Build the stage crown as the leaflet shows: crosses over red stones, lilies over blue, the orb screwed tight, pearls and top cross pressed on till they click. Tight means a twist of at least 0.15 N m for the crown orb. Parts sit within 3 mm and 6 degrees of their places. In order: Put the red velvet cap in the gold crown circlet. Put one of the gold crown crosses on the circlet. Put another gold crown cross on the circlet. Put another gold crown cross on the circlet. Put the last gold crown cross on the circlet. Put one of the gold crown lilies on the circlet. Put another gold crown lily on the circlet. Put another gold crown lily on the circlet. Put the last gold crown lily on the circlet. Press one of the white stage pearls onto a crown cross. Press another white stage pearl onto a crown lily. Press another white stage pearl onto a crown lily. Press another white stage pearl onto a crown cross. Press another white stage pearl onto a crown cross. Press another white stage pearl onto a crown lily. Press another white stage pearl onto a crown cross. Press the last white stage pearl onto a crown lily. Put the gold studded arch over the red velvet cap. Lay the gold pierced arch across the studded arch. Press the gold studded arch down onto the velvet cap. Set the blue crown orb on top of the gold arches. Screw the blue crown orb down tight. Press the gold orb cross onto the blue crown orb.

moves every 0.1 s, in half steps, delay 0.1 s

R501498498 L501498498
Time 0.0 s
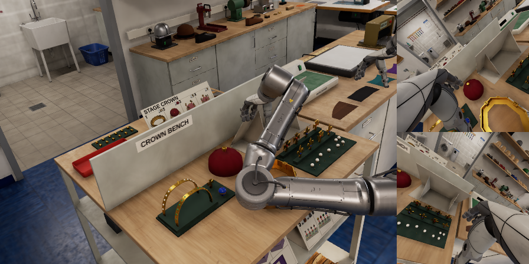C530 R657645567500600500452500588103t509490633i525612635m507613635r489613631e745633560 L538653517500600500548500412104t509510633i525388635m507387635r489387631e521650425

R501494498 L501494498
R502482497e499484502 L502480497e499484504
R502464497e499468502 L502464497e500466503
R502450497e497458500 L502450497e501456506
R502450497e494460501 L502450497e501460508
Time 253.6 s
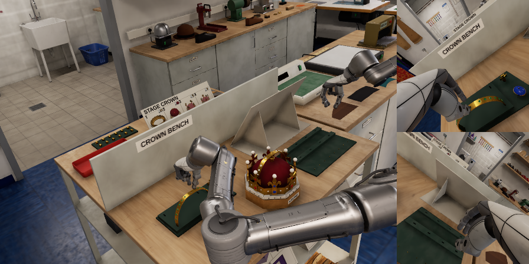C530 R624674580500600499433500574020t516533634i526569636m507569635r489544571e727597547 L471693489498600502566503425003t516463635i517436636m506453580r489457572e500646379

hold
hold
hold
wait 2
L504498499
hold
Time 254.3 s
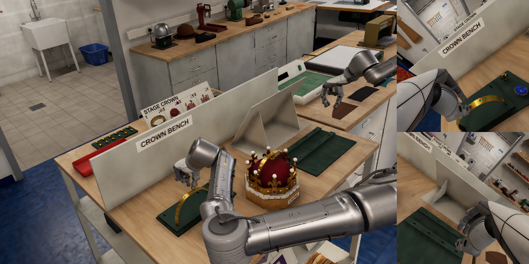C530 R624674580500600499433501574020t516533634i526569636m507569635r489544571e727597547 L471694489498600502567503425003t516463635i517436636m506453580r489457572e500646379

hold
hold
L499510498
L499522498
L500524497
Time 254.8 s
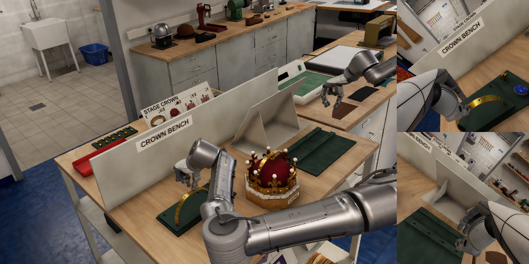C530 R625674580500600499433500574020t516533634i526569636m507569635r489544571e727597547 L471695489498600502567503425003t516463635i517436636m506453580r489457572e500647379

L500520497
L502518499500500500500
L502516499
L502510499
hold
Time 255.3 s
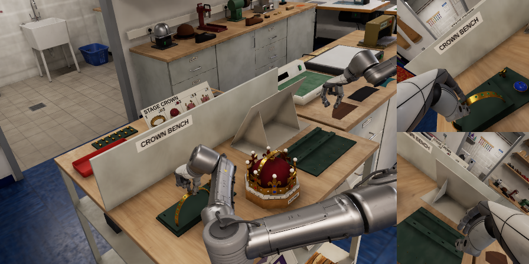C530 R625674580500600499433500574020t516533634i526569636m507569635r489544571e727597547 L471700489498600502567503425004t516464635i517435636m506453580r489457572e501650380

hold
Lt500498499
Lt500496499i500503499
Lt501492498i501507498m500500499r500500498
Lt501488497i502512497m500500496r500500497
Lt501487496i502513496r500500497
Lt501487496m500500497r500500497
Lt501487496m500500497r500500497
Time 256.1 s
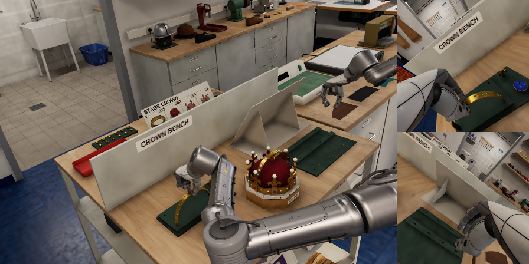C530 R624674580500600499433501574020t516533634i526569636m507569635r489544571e727597547 L471701489498600502567503425003t516463634i517436636m507453577r489457569e501650380

Lt501487496m500500497r500500497
Lt501487496m500500497r500500497
Lt501487496m500500497r500499497
L502496499t501484495i502515495m500500497r500499497
L502482499t502475491i504523490m500500497r500499498
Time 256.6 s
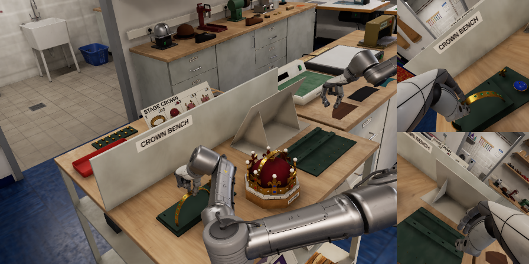C530 R624674580500600499433501574020t516533634i526569636m507569635r489544571e727597547 L471701489498600502567503425003t516463634i517436636m507452573r489456564e501650380

L502466499t503471488i505527487m500500497r500499498
L502450499500502500500t503471488i505528487m500500497
L504438499500506500500t503470488m500499498r500499499e495462504
L508424501500510500500t503470488r500499499
L515416503500512500500t503470487
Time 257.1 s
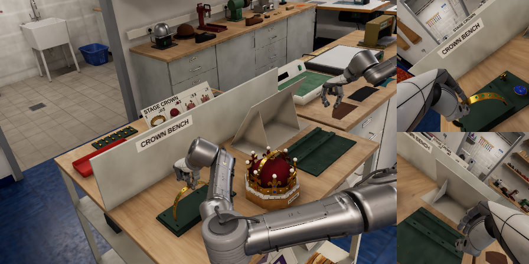C530 R624674580500600499433501574020t516533634i526569636m507569635r489544571e727597547 L471692489498600502565503424002t516463635i519437636m507452568r489454561e500645379

L526414506500514500500t503470487
L536418511500514500500t504470487
L541432515500522500500t504471488
L546448513499528498500t504471488
L550460515502532499500t504471488
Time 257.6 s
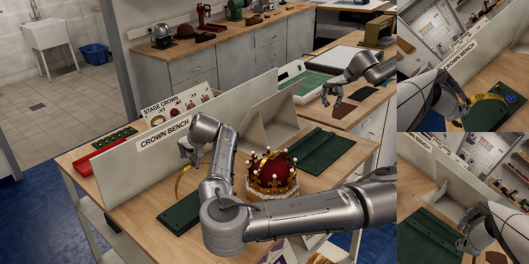C530 R624674580500600499433501574020t516533634i526569636m507569635r489544571e727597547 L478671492498600503553503415002t516462634i519437636m507451568r489454560e499635380

L555466518502532499500t504471487
L562472520500532500500t504471487
L568478524500532500500t504471487
L573482524502532499500t504471488e499490530
L576484524500532497500t505471488
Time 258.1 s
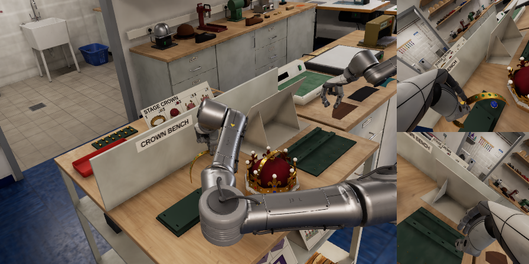C530 R624674580500600499433501574020t516533634i526569636m507569635r489544571e727597547 L494663498498600503525504403002t516462634i519437636m507451568r489454560e499632385

L576484524500532497500
L576486524502534499500
L576486524500534500500
L577486526500532500500
L576486527502532499500
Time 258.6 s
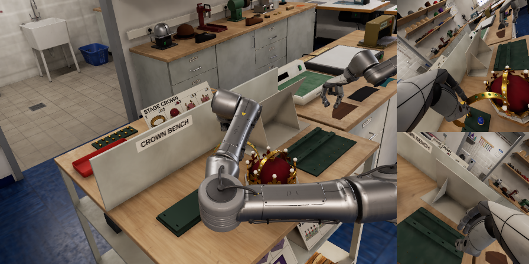C530 R624674580500600499433501574020t516533634i526569636m507569635r489544571e727597547 L515659506500600503494503400002t516462634i519437636m507451568r489454560e499630394

L575486526502532499500
L575486523502532499500
L576486524500532500500
L573488524499530498500
L570488524500530497500
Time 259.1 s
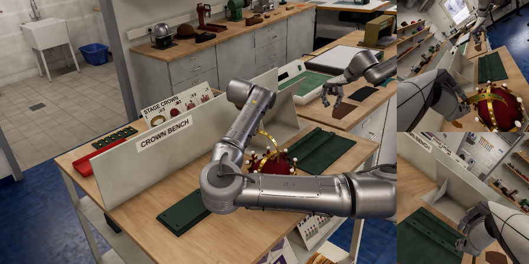C530 R625674580500600499433501574020t516533634i526569636m507569635r489544571e727597547 L535656513501600504464504407002t516462634i519437636m507451568r489454560e500631408

L557498517502526499500
L540510510502520499500
L521520503502512499500
L507522499500506500500
L502514496
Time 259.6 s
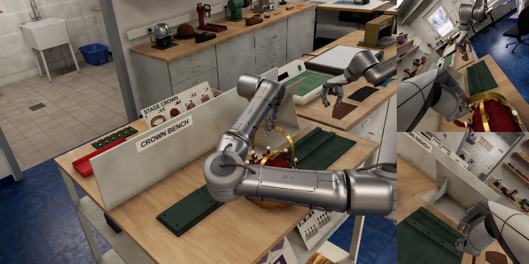C530 R625674580500600499433501574020t516533634i526569636m507569635r489544571e727597547 L549658519502600503445504416002t516462634i519437636m507451568r489454560e502633418

hold
L500498497502500499500
Lt507471488
Lt507471488
L499500496500494500500t507471488
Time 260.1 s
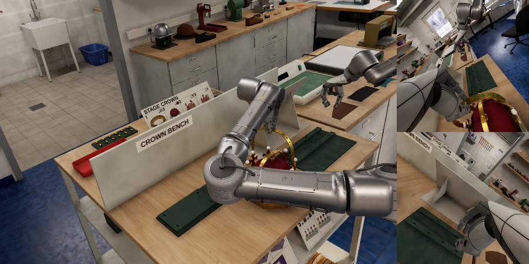C530 R625674580500600499433501574020t516533634i526569636m507569635r489544571e727597547 L549660519503600504444505417002t516462634i519437636m507451568r489454560e502634418

L499506496499488498500t507471488e499496496
L499514496499486498500t508471488
L499524496500488500500t508471487
L499542496502492499500t508471487
L500554497t508471488
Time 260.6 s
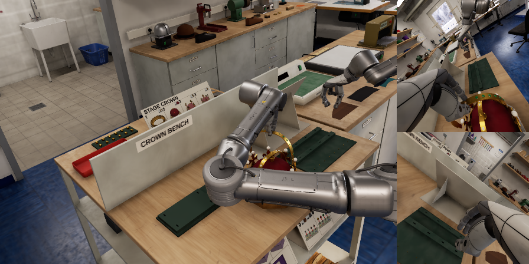C530 R625674580500600499433500574020t516533634i526569636m507569635r489544571e727597547 L549663519503600503452504412002t516462634i519437636m507451568r489454560e502635416

L500554497500500500500t508471488
L500548497t508471488
L502536496t508471488
L502526496t508471488
L500514497t509471487
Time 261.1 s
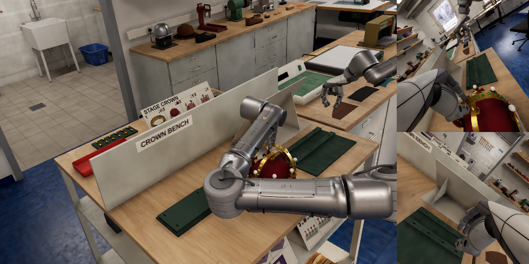C530 R625674580500600499433501574020t516533634i526569636m507569635r489544571e727597547 L549677519504600503453504412002t516462634i519437636m507451568r489454560e502643415

Lt509471487
Lt509471487
Lt509471488
Lt509471488i503528487
Lt509471488
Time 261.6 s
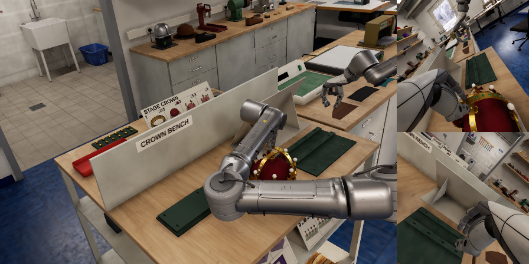C530 R625674580500600499433501574020t516533634i526569636m507569635r489544571e727597547 L549679519504600503453504412002t517462634i519436636m507451568r489454560e502645415

L499496496t509471488
Lt509471488i504527488
Lt510471488
Lt510471488
Lt510471488i504528487
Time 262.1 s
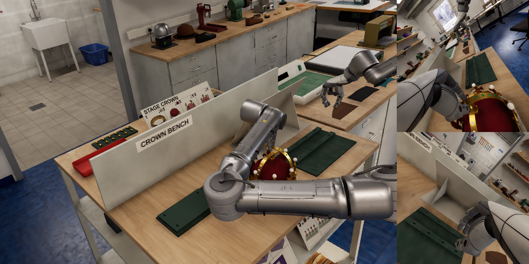C530 R625674580500600499433501574020t516533634i526569636m507569635r489544571e727597547 L548679518503600503453504412002t517462634i518436636m507451568r489454560e502645414

Lt510471488
L499498496500502500500t510471488
L499500496502506499500t510471488i506527488
L499502496502512499500t510471488i505527488
L499500496502518499500t510471488
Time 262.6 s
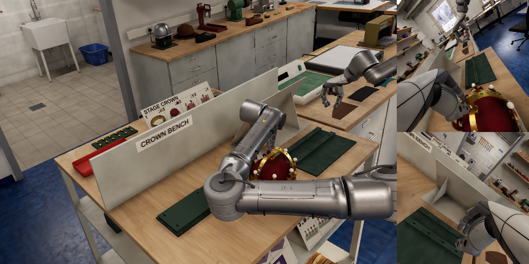C530 R625674580500600499433501574020t516533634i526569636m507569635r489544571e727597547 L548679518504600503452505413002t516462634i517436636m507451568r489454560e502645414

L500498497502522499500t509471488
L500498497500524500500t510471488
L502498496500522500500t510471488
L502498499499520498500t510471488
L502498499499516498500t510471488
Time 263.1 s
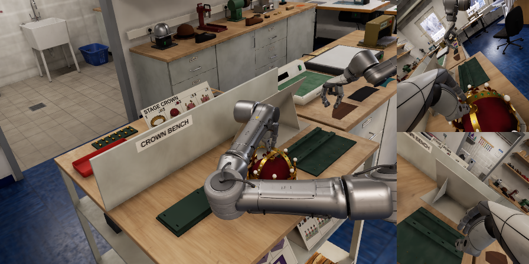C530 R625674580500600499433501574020t516533634i526569636m507569635r489544571e727597547 L548680518505600503436506424002t517462634i518436636m507451568r489454560e502645416

L500496497t510471488
Lt510471488
Lt510471488
Lt510471488
Lt510471488
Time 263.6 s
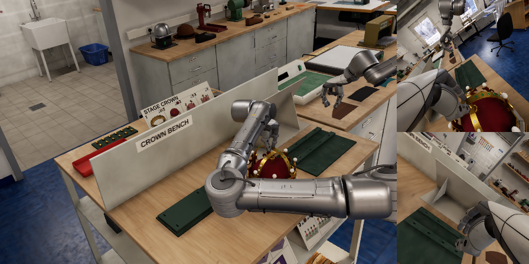C530 R625674580500600499433501574020t516533634i526569636m507569635r489544571e727597547 L548680518506600502430506429002t517462634i518436636m507451568r489454560e503645418

L500498497500502503500t510471488
L502500499500504503500t510471487
L502500499t510471487
L500502497t510471488
L502502496t510472488
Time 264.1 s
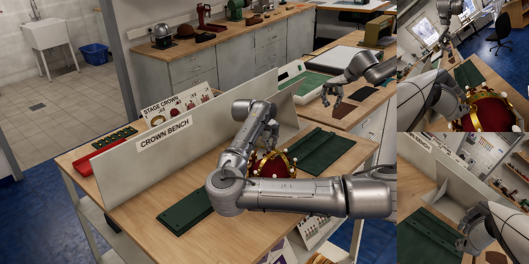C530 R625674580500600499433501574020t516533634i526569636m507569635r489544571e727597547 L548680518505600502429505430002t517461634i518436636m507451568r489454560e503645418

L502504496t510472488
L500504497t510472488
L500506497t510472488
L500506497t510472488
L500508497t510472488
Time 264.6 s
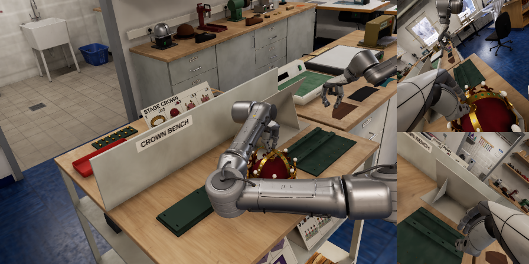C530 R625674580500600499433501574020t516533634i526569636m507569635r489544571e727597547 L548682518505600502429505430002t517461634i518436636m507451568r489454560e503646418

L499508496t510472488
L500506494t510472488
L502506496t510472488
L500506497t510472488
L499504498t510472488
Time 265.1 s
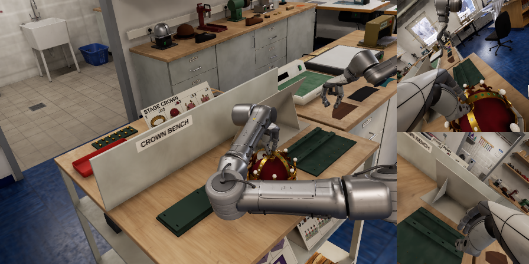C530 R625674580500600499433501574020t516533634i526569636m507569635r489544571e727597547 L548684518505600502429505430002t517461634i518436636m507451568r489454560e503647418

Lt510472488
Lt510472488
Lt510472488
L500498497t510472488
Lt510472488
Lt510472488
Lt511472488i505528487
Lt510473489i504527488
L500500497t505487496i502513496
Lt500500499i501500500
Lt500501500i501500500
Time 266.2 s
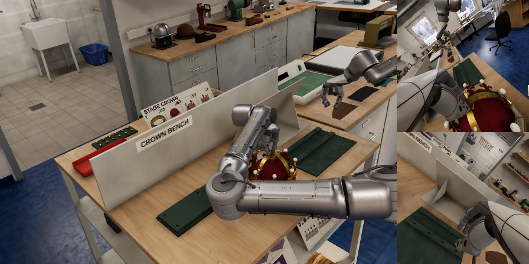C530 R625674580500600499433500574020t516533634i526569636m507569635r489544571e727597547 L548685518505600502429505430002t517462634i517436636m507451568r489454560e503648418

L502500496i501500500
Lt500501500i500500499
Lt500501500i500499500
Lt499506500i499495500m500500501r500500501
Lt499510500i499493500m500502504r500502505
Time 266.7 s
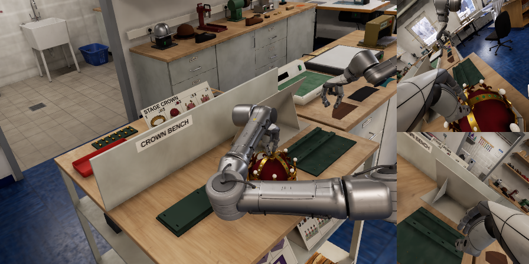C530 R625674580500600499433501574020t516533634i526569636m507569635r489544571e727597547 L549685518505600502429505430005t516463634i518434636m507451568r489454560e503648418

Lt499510500i499495499m500503506r500503507
Lt499507500m500500505r500502507
Lt500501500i499500500m500500504r500501505
Lt500498500r500500504
Lt501497500m500500502
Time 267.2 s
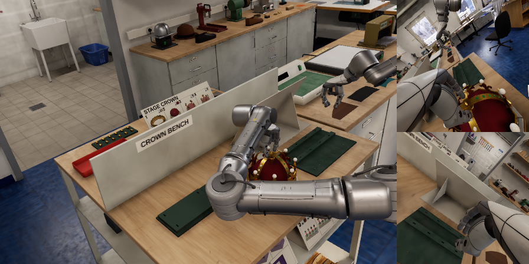C530 R625674580500600499433501574020t516533634i526569636m507569635r489544571e727597547 L549685518505600502429505430018t515474634i517427635m507453575r489457569e503648418

Lm500500502
Lt500498500m500500502
Lm500500502
Lm500500502
Lm500500502
hold
L500486497m500499501
L500466497
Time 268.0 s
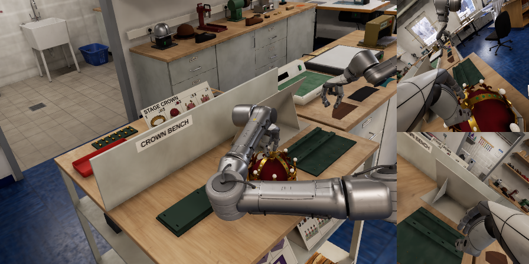C530 R625674580500600499433501574020t516533634i526569636m507569635r489544571e727597547 L549685518505600502429505430014t515471634i516428636m507454579r489457571e503648418

L500450497
L500442497
L500446497
L499460496
L497474497
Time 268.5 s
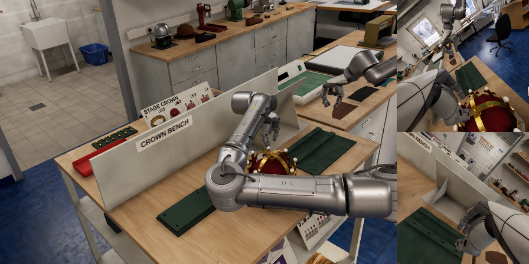C530 R625674580500600499433500574020t516533634i526569636m507569635r489544571e727597547 L549672518505600502429505430014t515471634i516428636m507453580r489457571e503642419

hold
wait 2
L502498496
hold
Lt499505501i500493501m499500506
Lt497518502i500480502m498493527
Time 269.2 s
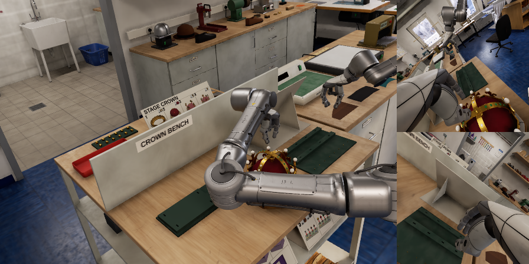C530 R625674580500600499433501574020t516533634i526569636m507569635r489544571e727597547 L548670518505600502429505430014t515471634i516428636m507453580r489457571e503640419

Lt495530501i506469501m497468548
Lt495532498i508473499m498448545
Lt497521497i507482497m500450523
Li504492498m504466505
Li502496499m503483500
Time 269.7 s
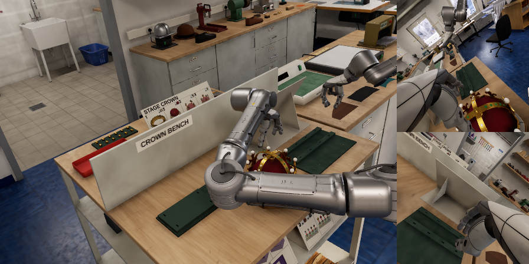C530 R625674580500600499433501574020t516533634i526569636m507569635r489544571e727597547 L548670518505600502429505430093t509507634i524392636m504404636r489457571e503640419

Lm502493500
L499496498500498500500t500497501i500501501m500504500
L493482498497488500500t501493501i500505501m500509500
L483474496493474501500t502490500i500508500m500511499
L465494496489458502500t502490500i500509500m500510500
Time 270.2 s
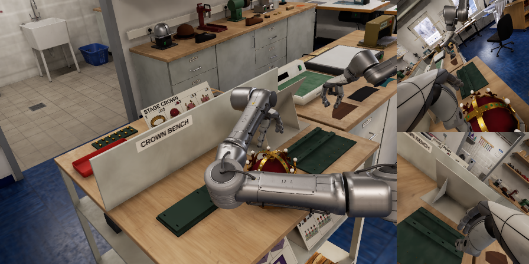C530 R625674580500600499433501574020t516533634i526569636m507569635r489544571e727597547 L548668518505600501432504427098t509506634i525391636m507393636r489457571e503639419

L451522498487444500500t501491499i500509499m500510500
L441538498484436500500t501491500i500510500m500510500
L436544496484434500500t502491500i500510500m500511500
L434548496484434500500t502490500i500510500m500511500e498504491
L434548496483434502500t502490500i500510500m500505500e500504500
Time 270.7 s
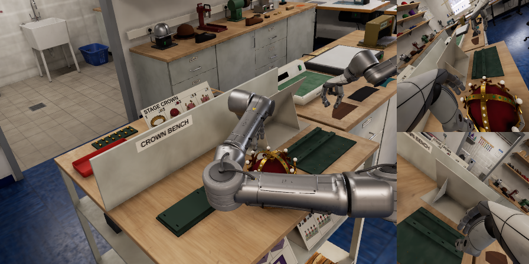C530 R625674580500600499433501574020t516533634i526569636m507569635r489544571e727597547 L534674518507599490477492403065t512490634i525407635m507410635r489457571e501637414

L436548496483434502500t501497500i500505500m500504500e502508509
L436548496484436503500t500497500i500505500m500503500
L435548498484436503500t500497500i500504500m500503500
L435548498483434502500t499500500i500501500m500501500
L435548495483434502500t500492499i500504499m500505499r500500499
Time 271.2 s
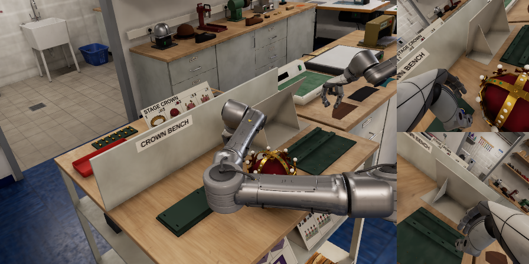C530 R625674580500600499433500574020t516533634i526569636m507569635r489544571e727597547 L517687517517597481537476410047t513481634i525418635m507419635r489457571e502639415

L438550495484434503500t500499500i500501500m500501500r500500501
L445554494484434503500t500495500i500503500m500502500r500500499
L455560496483438502500t500502501i500499501m500498501r500500501
L466570497487452500500i500499500e517528538
L476574497491468502500m500498500
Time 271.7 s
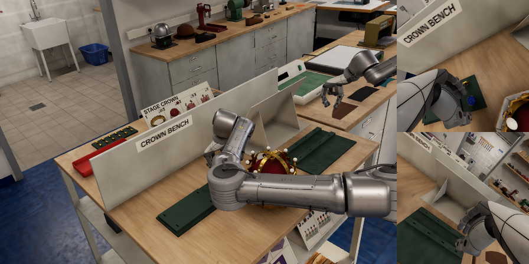C530 R625674580500600499433500574020t516533634i526569636m507569635r489544571e727597547 L502702516530593480580464453040t514477634i525421635m507421635r489457571e504644423

L486562496495480504500t500501500
L496542495497488503500
L500520494r500500499
hold
hold
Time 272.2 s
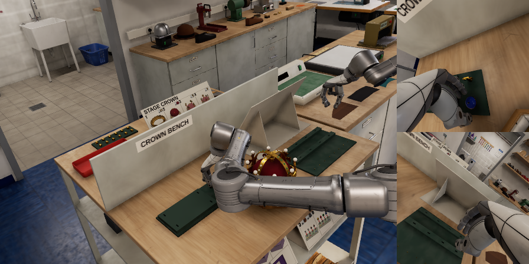C530 R625674580500600499433500574020t516533634i526569636m507569635r489544571e727597547 L498716516533592481588463470044t514479634i525420635m507419635r489457572e507651427

L500502497
L499520498
L500538500
L502542499
L500534497
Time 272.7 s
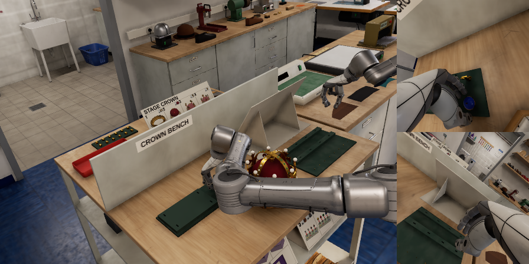C530 R625674580500600499433500574020t516533634i526569636m507569635r489544571e727597547 L498720516533593480588463470044t514479634i525420635m507419635r489457571e508653428

L500518497
L500504497
hold
Lt500498500i500501500m500502500
Lt501494500i500505500m500505500
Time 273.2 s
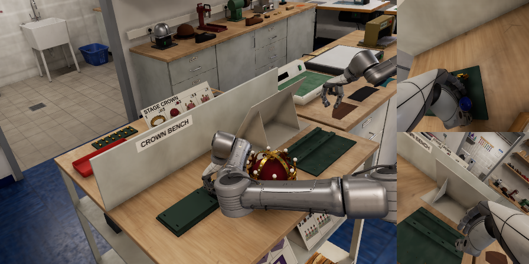C530 R625674580500600499433500574020t516533634i526569636m507569635r489544571e727597547 L498725516532593481588463470044t514479634i525420635m507419635r489457571e508656428

Lt501491500i500508500m500508500
Lt502490500i500510500m500510500
Lt501496500i500505500m500505500
Lt500502500i500499500
Lt501491498i500503499m500503499r500500499
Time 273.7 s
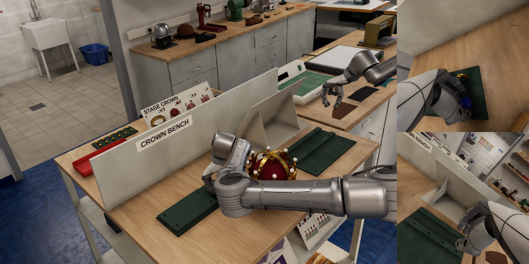C530 R625674580500600499433501574020t516533634i526569636m507569635r489544571e727597547 L498725516532593481588463470028t515472635i526428636m507428636r489457571e508656428

Lt502482495i499508498m500507497r500500497
Lt502476492i499512497m499510496r500500497
Lt502478493r500500497
Lt502478493i498513496m499511495r500500497
Lt502479493r500500497
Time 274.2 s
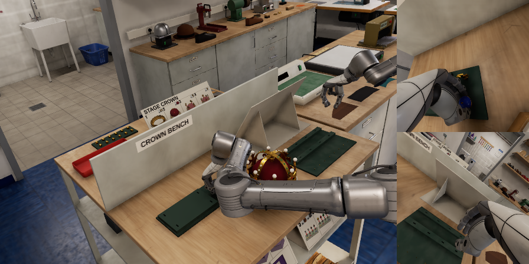C530 R625674580500600499433500574020t516533634i526569636m507569635r489544571e727597547 L498725516532593481588463470024t515468634i526428635m506429635r489457567e508656428

Lt502479494m500511496r500499497
L500494497t502479493r500499497
L500476497500498500500t502478493r500499497
L502454496500496500500t502478493
L503430497500494500500t501478493r500499498e494462502
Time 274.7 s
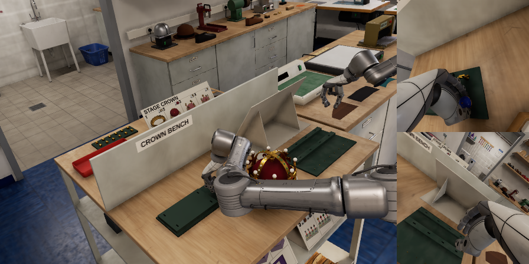C530 R625674580500600499433501574020t516533634i526569636m507569635r489544571e727597547 L498722516533593481588463471024t515469634i526428635m506429635r489455562e508655428

L506414498500490500500t501478493e494452505
L516406497500488500500t501478493r500498499e495452507
L527406498500486500500t501478493e498456507
L536416499499480498500t501479493e503464516
L546430498499474498500t501479493e506468519
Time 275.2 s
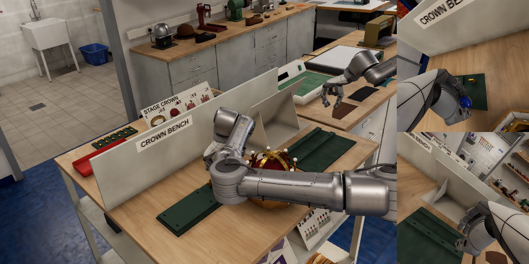C530 R625674580500600499433501574020t516533634i526569636m507569635r489544571e727597547 L503699516534593486591464481024t515469634i526428635m506429635r489453560e506643427

L554442499499470498500t501478493
L561450498499468498500t501479493e509466526
L568456500499466498500t501479493e512446526
L575462499499466498500t501479493e515436530
L581464499499466498500t501479493e520430533
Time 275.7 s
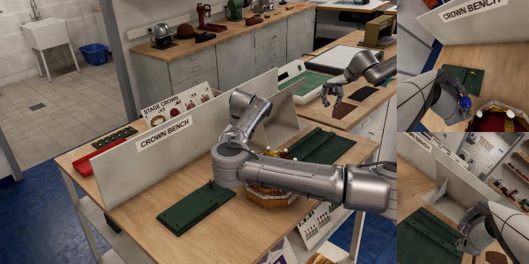C530 R625674580500600499433501575020t516533634i526569636m507569635r489544571e727597547 L519685517537593497593463508024t515469634i526428635m506429635r489453560e507633432

L582466498499466498500t501479493e526428536
L582466498499466498500t501479493e528438536
L581468499499466498500t501479493e531442536
L574472497499468498500t501479493e533444535
L561478498500474500500t500479494e532450531
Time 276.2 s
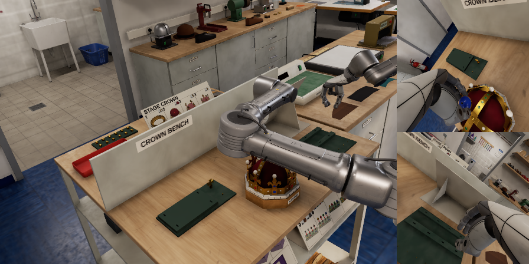C530 R625674580500600499433501574020t516533634i526569636m507569635r489544571e727597547 L541677519537593509585463537024t515469634i526428635m506429635r489453560e513615439

L539496496499484498500t500479494e523468520
L516514494499492498500t500479493e512486511
L502514493t500478493
Lt500478493
Lt500478493
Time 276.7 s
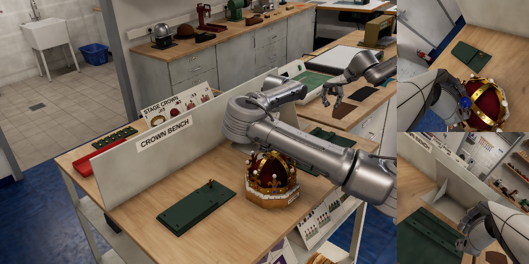C530 R625674580500600499433501574020t516533634i526569636m507569635r489544571e727597547 L548678518536593512581463546024t515469634i526429635m506430635r489453560e517607443

Lt500479493
L503498497t500479493
L503502497502500506500t500479493
L503504495505500512500t500479493
L503506495503500510500t500479493
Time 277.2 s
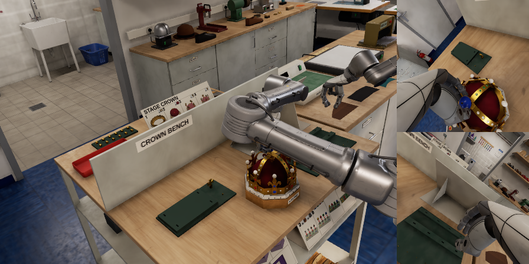C530 R625674580500600499433501574020t516533634i526569636m507569635r489544571e727597547 L548678518533594513582465546024t515469634i526429635m506430635r489453560e518607443

L502506493t500479493
L500504494t500479493
L499502496t500479493
L499502496t500479493
L502504496t500479493
